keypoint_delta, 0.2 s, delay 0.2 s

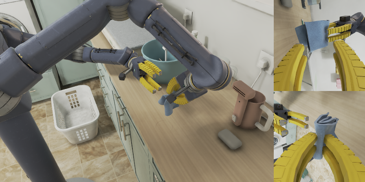R 97 542 644, -35 75 56, 41 66 -63, 7. L 41 556 740, 54 4 -84, 2 -100 -3, 61. Camera 740, -5 63 78, 100 7 0

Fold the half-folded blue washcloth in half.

R496436511508519483506510487 L509492493485441523507428488
